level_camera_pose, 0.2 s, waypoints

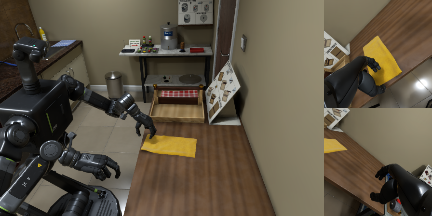R -227 650 563, 34 94 0, 94 -34 -1, 47, tips 15 15 125, 24 78 126, 7 78 126, -10 40 66, -21 39 59. L -126 775 949, -7 100 1, -98 -7 18, 48, tips 15 -15 124, 24 -78 125, 6 -78 126, -10 -40 66, -22 -39 60. Base. Camera 833, -2 54 84, 100 4 0
R443663391534594500594466499047t500500500i500500500m500500500r500500500l500500500 L468694487493600501402493518048t500500500i500500500m500500500r500500500l500500500 B500500500

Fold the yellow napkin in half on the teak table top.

Rr500501500 L467697487491600502402491518048i500501500
